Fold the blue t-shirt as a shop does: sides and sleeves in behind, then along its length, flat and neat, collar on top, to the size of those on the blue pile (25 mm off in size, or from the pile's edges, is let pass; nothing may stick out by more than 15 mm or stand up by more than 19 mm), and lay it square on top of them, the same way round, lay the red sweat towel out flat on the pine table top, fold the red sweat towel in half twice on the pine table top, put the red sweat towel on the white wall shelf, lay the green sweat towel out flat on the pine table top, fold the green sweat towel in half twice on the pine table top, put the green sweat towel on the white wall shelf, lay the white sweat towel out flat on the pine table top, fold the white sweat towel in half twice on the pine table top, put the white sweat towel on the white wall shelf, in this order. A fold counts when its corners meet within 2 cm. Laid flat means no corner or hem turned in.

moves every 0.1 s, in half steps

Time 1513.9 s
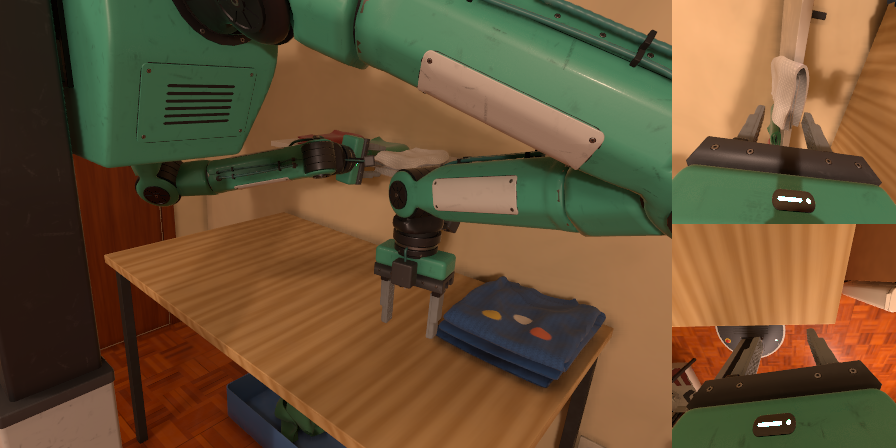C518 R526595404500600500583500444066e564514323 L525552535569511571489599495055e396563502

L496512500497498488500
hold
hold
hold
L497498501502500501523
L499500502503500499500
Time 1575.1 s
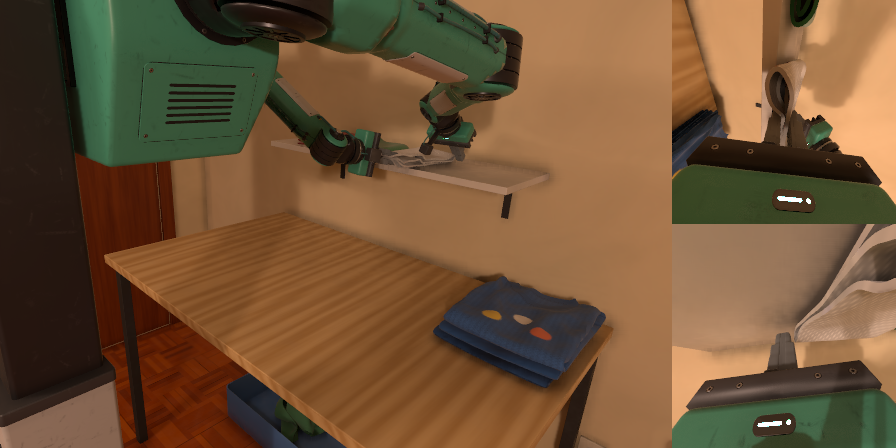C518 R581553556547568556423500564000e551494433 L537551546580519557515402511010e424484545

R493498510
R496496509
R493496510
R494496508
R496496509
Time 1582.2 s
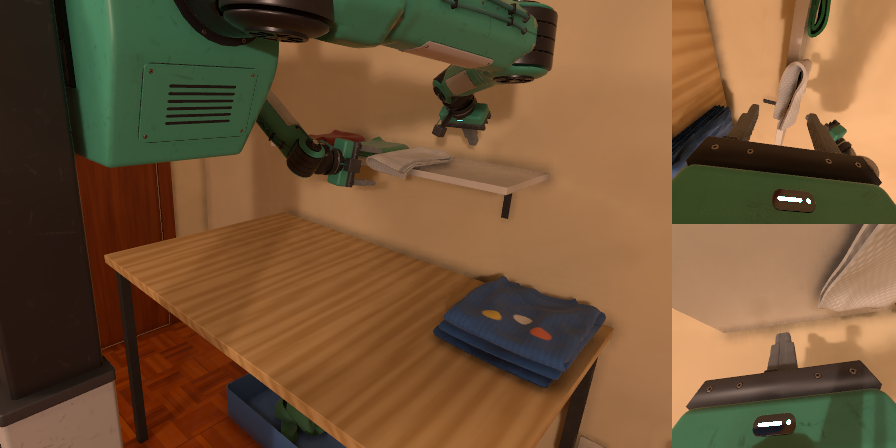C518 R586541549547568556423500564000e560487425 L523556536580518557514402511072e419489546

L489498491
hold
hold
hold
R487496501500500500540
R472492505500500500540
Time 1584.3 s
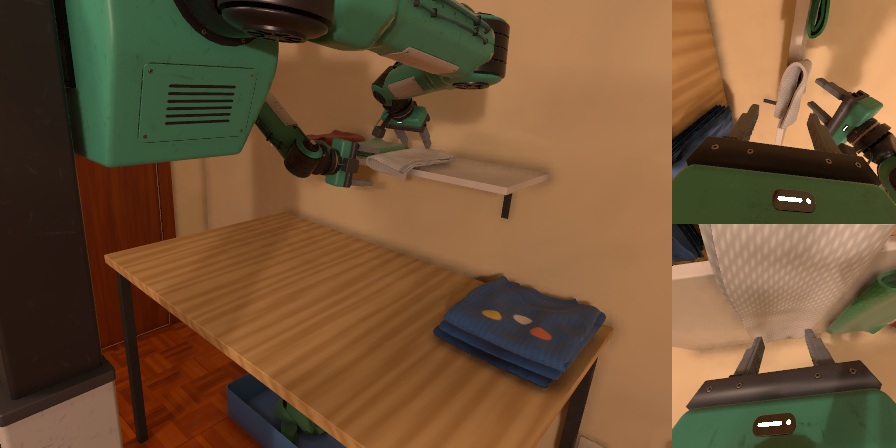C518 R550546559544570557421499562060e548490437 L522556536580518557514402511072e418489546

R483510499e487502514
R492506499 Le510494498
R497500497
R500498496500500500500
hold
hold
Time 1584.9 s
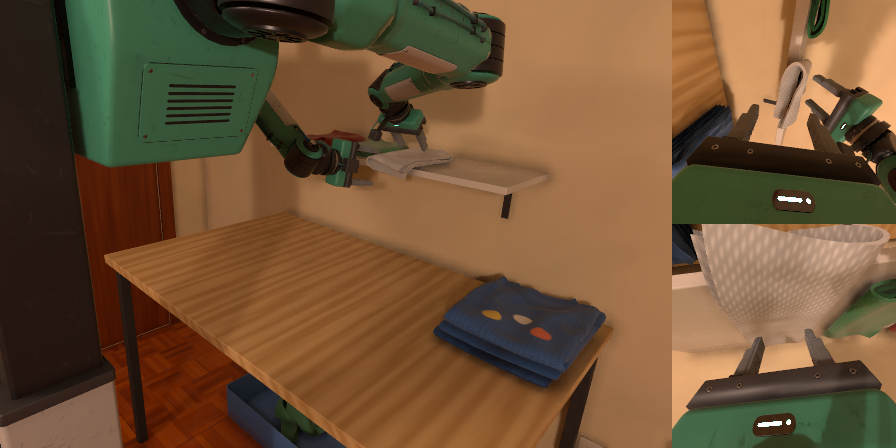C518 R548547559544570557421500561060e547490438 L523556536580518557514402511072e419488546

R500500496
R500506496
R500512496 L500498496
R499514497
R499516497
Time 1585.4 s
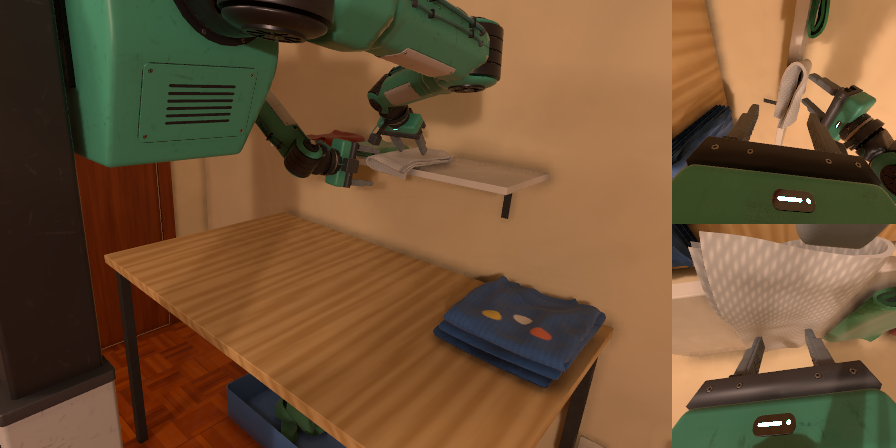C518 R548551560543570557421500561060e546492439 L522556536580518557514402511072e419488546

R500514496
R502510496
R502508496
R500504496
R500502496
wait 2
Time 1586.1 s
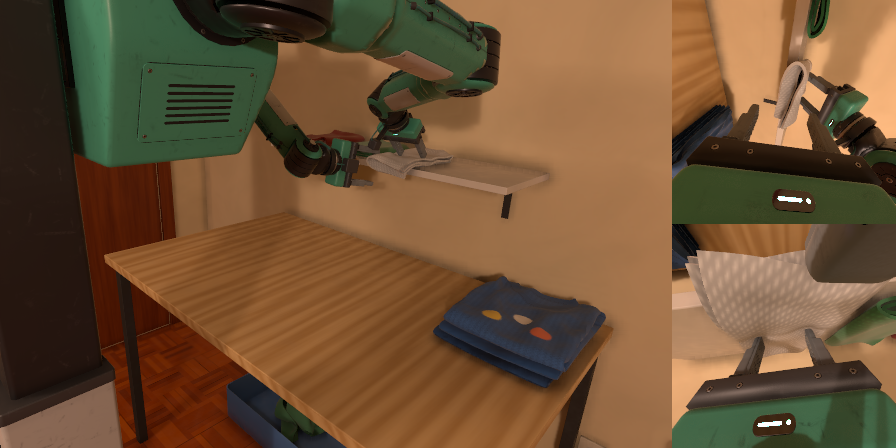C518 R548553560544570557421500561060e546493439 L522556536580518557514402511072e419488546

R503500497
R506500501500498500500
R509500504500496500500
R513500506500496500500
R515500506500496500500
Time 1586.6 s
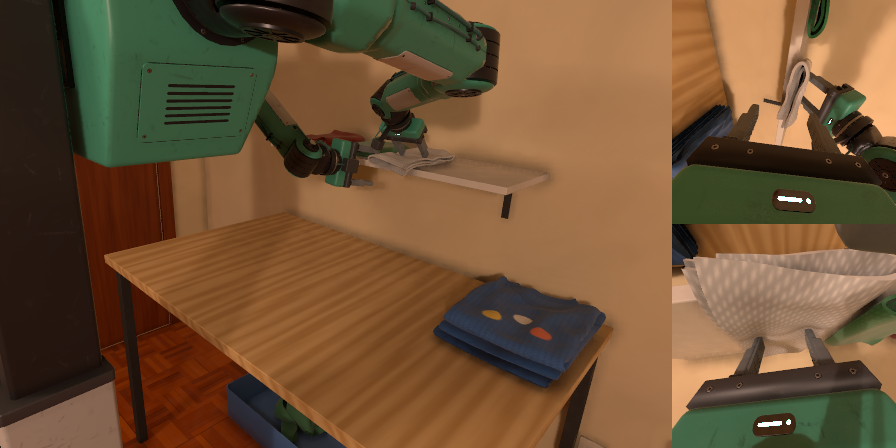C518 R550553561543569558420500559060e546494439 L522556536580518557514402511072e419488546

R514498508500496500500
R512498507500494500500
R513498506500494500500
R513500506500496500500
R515500506500496500500
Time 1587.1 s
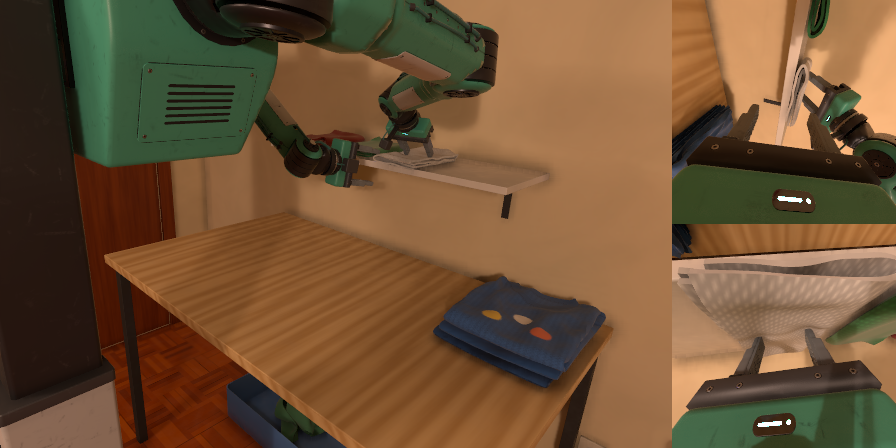C518 R553553563540570560417500556060e545494440 L522556536580518557514402511072e419488546

R512498507500494500500
R515498506
R513500506500496500500
R513500506500496500500
R515498506500496500500
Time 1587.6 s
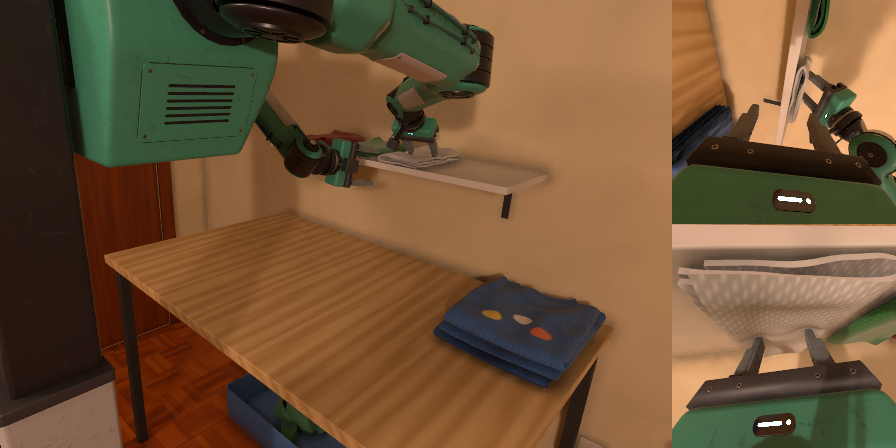C518 R557553566537570561415500552060e543494441 L522556536580518557514402511072e419488546

R515498506502494501500
R513498506
R513498506501496498500
R509498504501496498500
R505498502500496500500
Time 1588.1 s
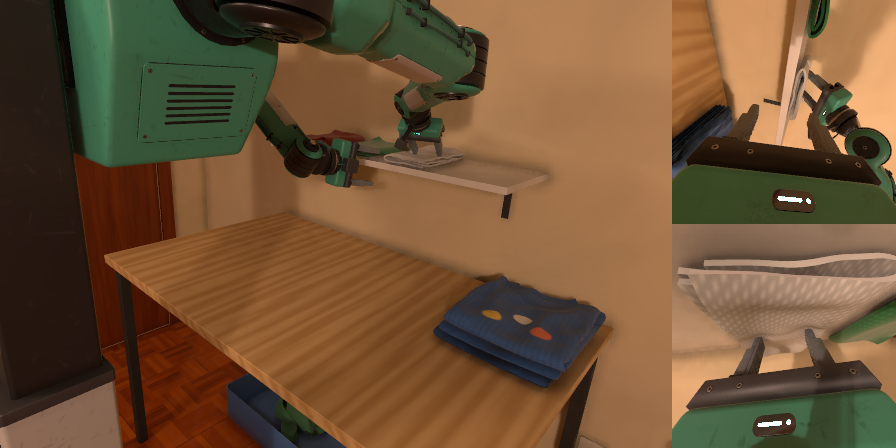C518 R560553569535569563413500548060e542495442 L522556536580518557514402511072e419488546

hold
R501500498
hold
hold
R500494496
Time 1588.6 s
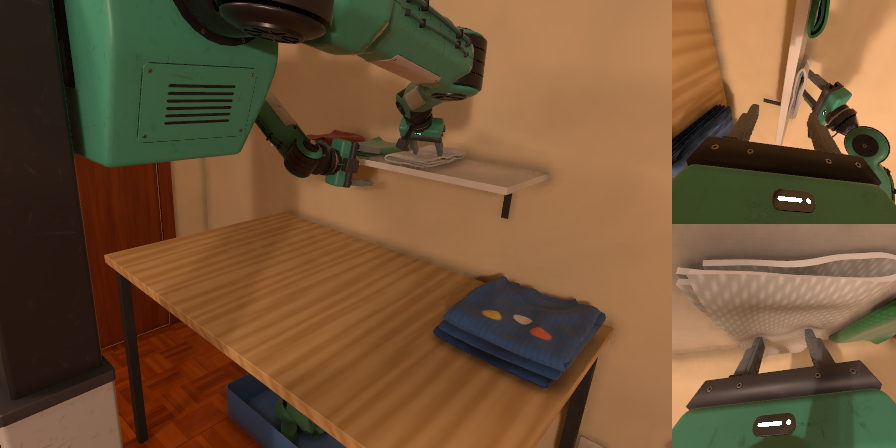C518 R561553569534570563412500548060e541495442 L522556536580518557514402511072e419488546

R500490496
R500484496
R500478496
R498474495
R495470491
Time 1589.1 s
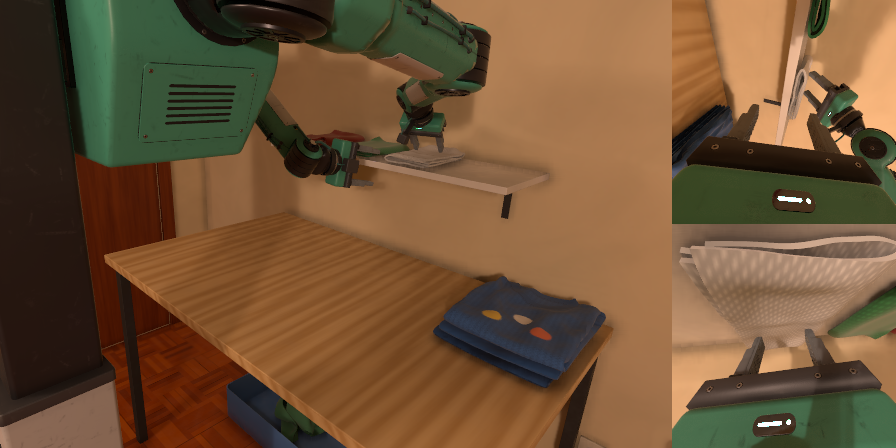C518 R561549569534570563412500548060e543493442 L523556536580518557514402511072e419488546

R495464482500502500500
R494458473
R494458463500502500500
R492462457e533476475
R493472456500502500500e531478474
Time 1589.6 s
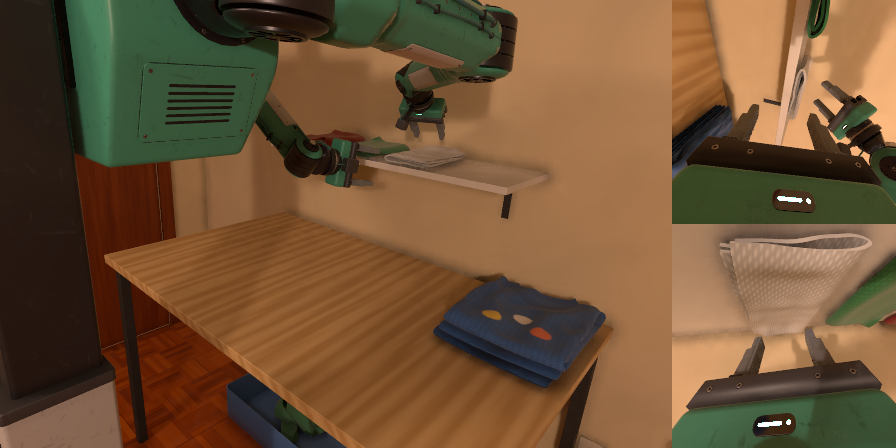C518 R559539562535569563413500549060e551487435 L522556536580518557514402511072e419488546

R493484456
R492492453500502500500
R494494449
R494496445499502502500
R494496443499502502500
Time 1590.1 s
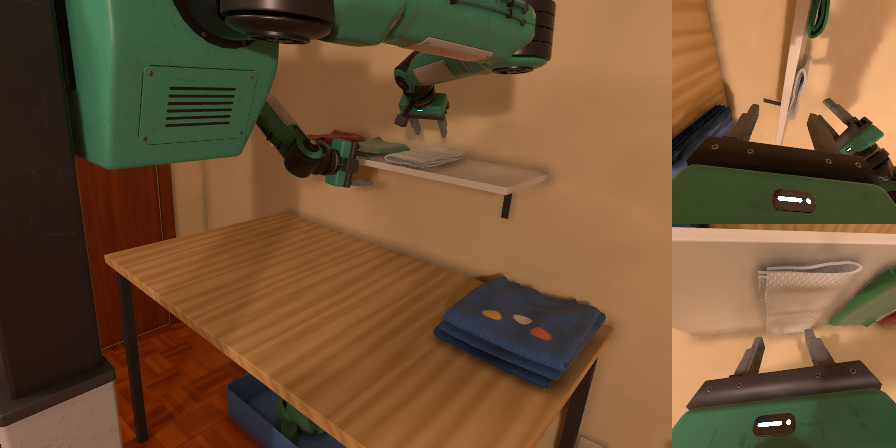C518 R557537550536570562414500551060e560484425 L523556536580518557514402511072e419488546

R493496440500502500500
R491498440500502500500
R493498447500502500500
R495498461500502500500
R496498479
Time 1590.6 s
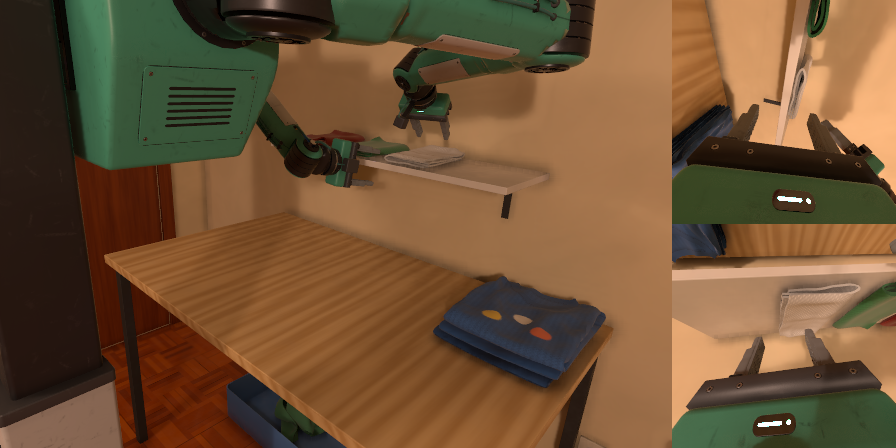C518 R556536536538569562415500552060e567483414 L523556536580518557514402511072e419488546

R499498493
hold
hold
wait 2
R499498497
R498498499
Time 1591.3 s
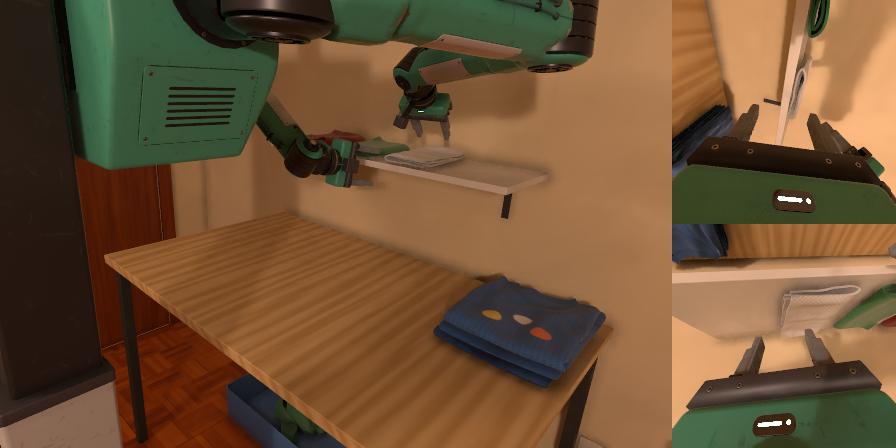C518 R556536535538570561415500552060e567483414 L523556536580518557514402511072e419488546

hold
hold
hold
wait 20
R497500481 L484498502
R497500462500502500500 L466498507500498500500
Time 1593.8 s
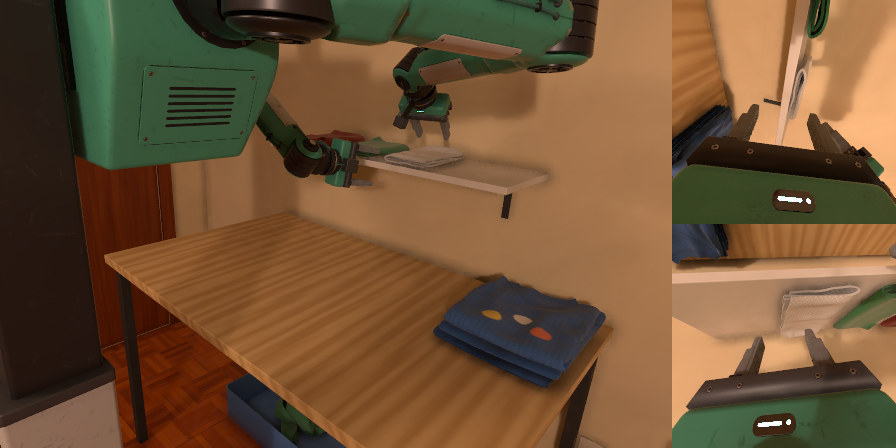C518 R556537534538570561415500552060e568483413 L521556536580518557514402511072e418488547

R495500441500504500500 L447496512
R493502427500506500500 L435496515499498502500e435502513
R491504422500506500500 L428496519498496504500e416512513
R491506422500506500500 L428496521e422506509
R492510422 L432498521499498502500
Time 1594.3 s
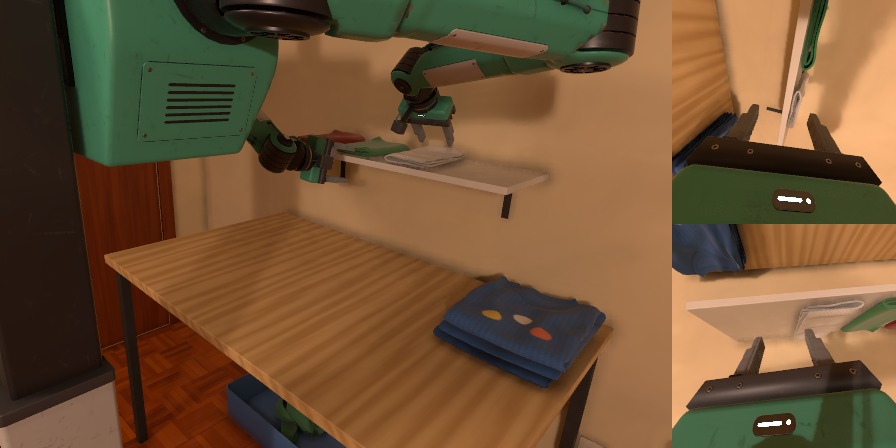C518 R554537516541569560417500556060e574483400 L504556541579520559516402512072e400489550

R494510423500504500500 L433496523497498501500e422500503
R492510424499506502500 L434498521497498501500e411512498
R490510424500508500500 L431498524498496499500
R490512424500508500500 L432496525498496499500
R490518424500506500500 L432496525e422496490
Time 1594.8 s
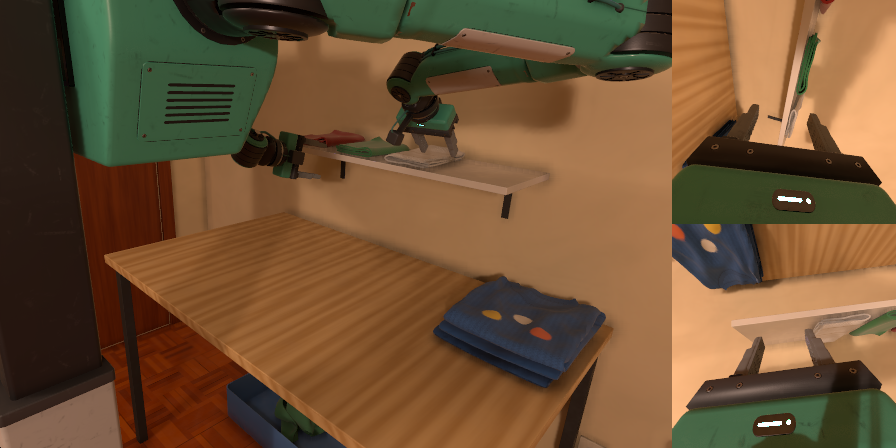C518 R552540495544569558421500561060e578485386 L486555548577522560516402515072e378489550

R492522424498506499500 L434496526497498501500e416504483
R492522424498508499500 L433498528497496501500
R490522428500508500500 L434496526
R489526425500508500500 L433496528498498499500e422494475
R489530425500506500500 L435496528498496499500e421500470
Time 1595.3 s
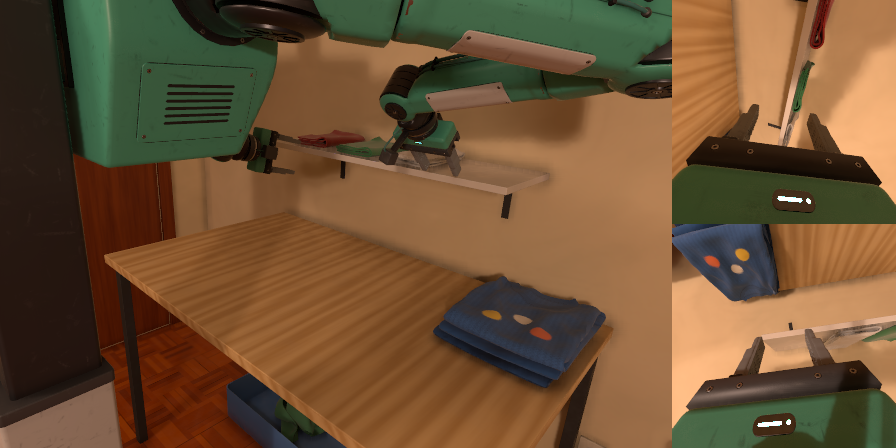C518 R549547475547569554425500566060e579490373 L468555556575523562516403517072e354488544

R489528430500506500500 L437496529497496501500
R491524441500506500500 L450498524
R492518457 L464498517
R498510480 L482498507
R499504493498502499500 L495498502
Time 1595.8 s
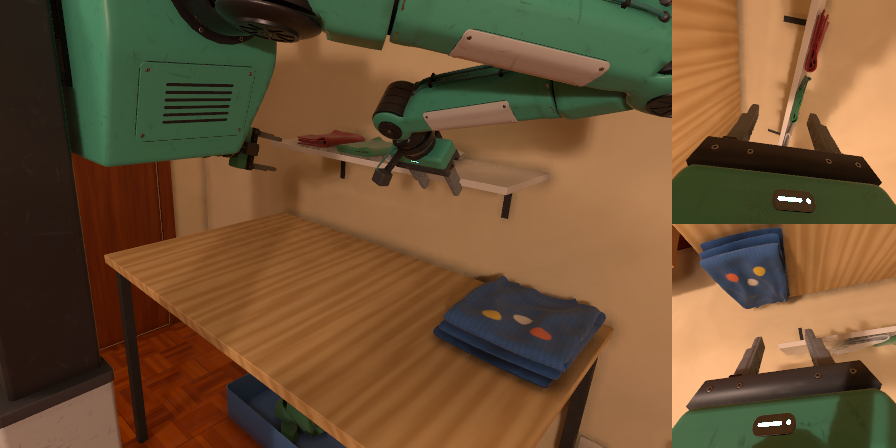C518 R547552462549569553427500568060e579493364 L456555562574524563516403518072e341486538

R499500497
hold
hold
hold
hold
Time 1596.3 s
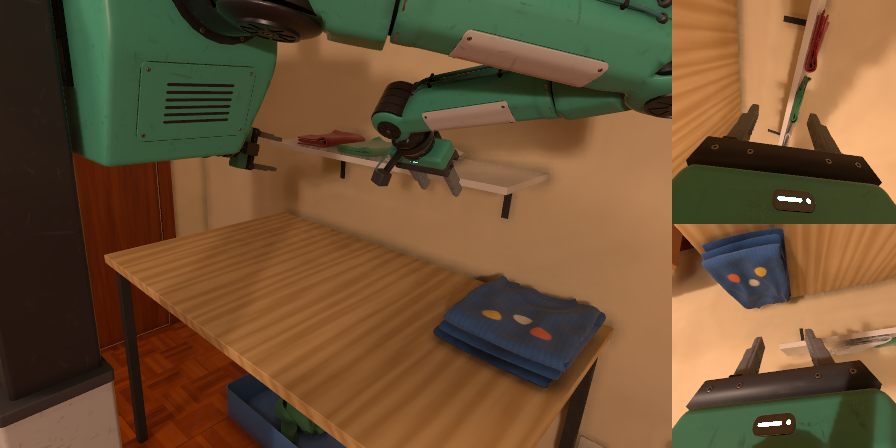C518 R547553462550569552428500569060e579493365 L457555562574524563516403518072e342486538

hold
hold
hold
hold
hold
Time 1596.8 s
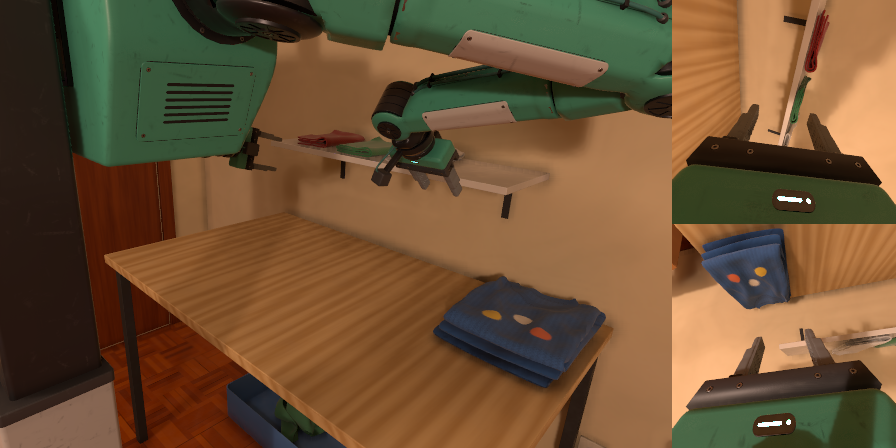C518 R547553462550569552428500569060e579493365 L457555562574524563516403518072e342486538

hold
hold
